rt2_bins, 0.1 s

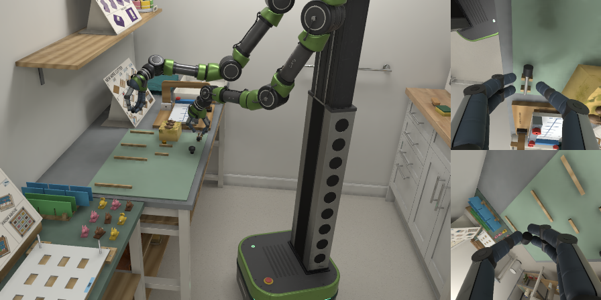R 747 -188 237, 32 41 -85, -71 -48 -51, 10, tips 0 -14 145, 12 11 146, -12 15 147. L 433 -265 72, -12 -25 -96, 94 -33 -3, 32, tips 0 25 145, 12 -24 147, -12 -24 147. Base. Camera 772 1613 949, -22 -86 -46, -97 23 3

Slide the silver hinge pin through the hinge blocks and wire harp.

0 128 128 128 128 128 128 255 128 128 128 128 127 127 128 126 128 128 128 128 128 128 128 190 128 128 128 128 128 128 128 128 128 128 128 128
